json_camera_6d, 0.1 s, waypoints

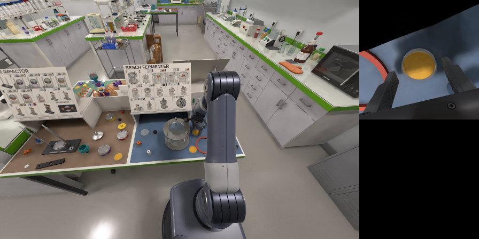R 124 82 884, 0 66 75, -48 -66 58, 68. Base. Head -6 49. Camera 751, 0 -66 -75
{"arm": {"position": [0.124, 0.082, 0.884], "rotation": [-0.875, 0.365, -0.319, -0.485, -0.659, 0.575], "gripper": 0.068}, "base": [0.000, 0.000, 0.000], "head": [-0.106, 0.855]}

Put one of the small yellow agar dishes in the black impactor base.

{"arm": {"position": [0.124, 0.089, 0.892], "rotation": [-0.879, 0.357, -0.316, -0.476, -0.665, 0.575], "gripper": 0.068}, "base": [0.001, 0.000, -0.001], "head": [-0.109, 0.851]}
